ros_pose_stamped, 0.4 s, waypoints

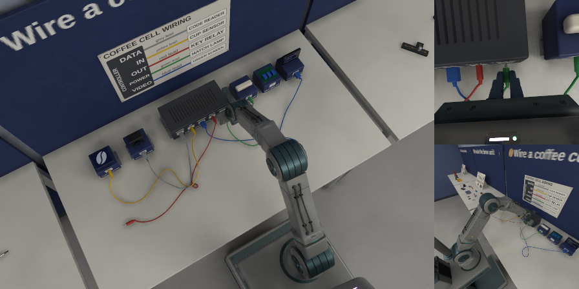R 693 -42 48, 40 0 -92, 1 -100 0, 10. Base. Camera 122 312 1441, 32 -17 -93, -49 -87 -1
pose: {position: {x: 0.6929, y: -0.0424, z: 0.0483}, orientation: {x: 0.979, y: 0.003, z: 0.204, w: 0.000}}
gripper: {position: 0.0103}
base: {forward: 0.0000, left: 0.0000, turn_left: 0.000}

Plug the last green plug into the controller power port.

pose: {position: {x: 0.7045, y: -0.0418, z: 0.0483}, orientation: {x: 0.976, y: 0.002, z: 0.217, w: 0.000}}
gripper: {position: 0.0000}
base: {forward: -0.0001, left: 0.0000, turn_left: 0.000}
